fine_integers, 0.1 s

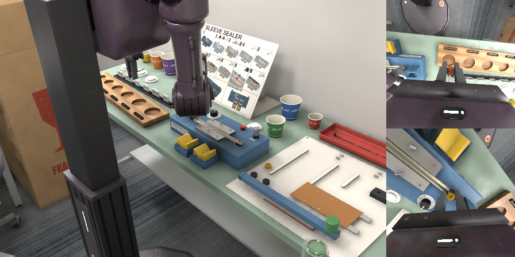R 335 71 82, 0 -1 -100, -69 72 0, 21. L 248 295 198, 0 0 -100, 5 100 0, 17. Base. Camera -479 -870 779, 56 65 -52, 73 -68 -6
33527,7115,8200,11639,-29133,72,2096,24831,29495,19810,-847,-31371,63,1667,0,0,0

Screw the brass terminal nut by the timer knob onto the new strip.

33547,7191,8237,11699,-29148,67,0,24849,29501,19802,-850,-31369,77,2,-1,2,1
